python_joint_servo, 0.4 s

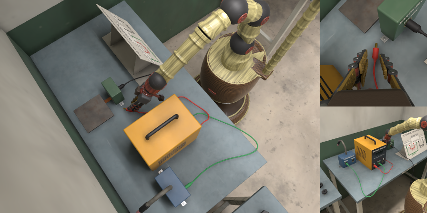R joints 14 -2 43 83 -25 30 62, 662 -220 902, 39 -32 -86, -81 -56 -16, 31. Torso joints 41. Base. Camera 883 223 2136, -23 -25 -94, -66 75 -4
arm.servo_j([0.247, -0.041, 0.750, 1.450, -0.441, 0.530, 1.090])
arm.gripper.move(0.031)
torso.move(0.041)
base.move(0.000, 0.000, 0.000)

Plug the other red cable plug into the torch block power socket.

arm.servo_j([0.236, -0.002, 0.805, 1.391, -0.555, 0.521, 1.321])
